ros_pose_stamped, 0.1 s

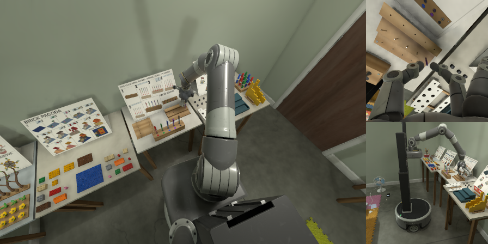R 689 -131 879, 11 -1 -99, 67 -74 8, 13, tips 0 -19 176, 30 124 157, 0 17 178, -30 124 157. Base. Head -20 58. Camera 5 133 1757, 50 -18 -85, -34 -94 0
pose: {position: {x: 0.6893, y: -0.1307, z: 0.8789}, orientation: {x: 0.932, y: 0.358, z: 0.048, w: 0.024}}
gripper: {position: 0.0135}
thumb: {thumb_x: 0.0000, thumb_y: -0.0193, thumb_z: 0.1758}
index: {index_x: 0.0303, index_y: 0.1245, index_z: 0.1572}
middle: {middle_x: 0.0000, middle_y: 0.0175, middle_z: 0.1781}
ring: {ring_x: -0.0303, ring_y: 0.1244, ring_z: 0.1570}
base: {forward: 0.0000, left: 0.0000, turn_left: 0.000}
head: {pan: -0.347, tilt: 1.013}

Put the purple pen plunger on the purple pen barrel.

pose: {position: {x: 0.6884, y: -0.1336, z: 0.8717}, orientation: {x: 0.932, y: 0.358, z: 0.048, w: 0.024}}
gripper: {position: 0.0138}
thumb: {thumb_x: 0.0000, thumb_y: -0.0195, thumb_z: 0.1758}
index: {index_x: 0.0303, index_y: 0.1237, index_z: 0.1576}
middle: {middle_x: 0.0000, middle_y: 0.0178, middle_z: 0.1786}
ring: {ring_x: -0.0303, ring_y: 0.1238, ring_z: 0.1576}
